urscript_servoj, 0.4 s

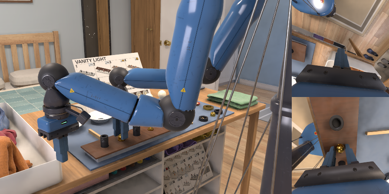R joints -42 21 72 0 -93 139, 442 107 859, 0 0 -100, 99 -12 0, 33. L joints 35 2 111 0 -112 -35, 370 420 930, 0 0 -100, 0 100 0, 0. Torso joints 758. Base. Camera -226 811 1319, 58 -75 -31, -79 -61 0
servoj([-0.7266, 0.3697, 1.2516, 0.0049, -1.6210, 2.4195]) # right
rq_move(166) # right
servoj([0.6126, 0.0280, 1.9326, -0.0028, -1.9614, -0.6126]) # left
rq_move(255) # left
set_torso([0.758])
set_base([0.000, 0.000, 0.0000])

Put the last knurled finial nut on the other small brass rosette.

servoj([-0.6886, 0.2878, 1.5139, 0.0053, -1.7998, 2.3493]) # right
rq_move(150) # right
servoj([0.6116, 0.0271, 1.9348, -0.0031, -1.9623, -0.6118]) # left
set_base([0.000, 0.000, 0.0003])
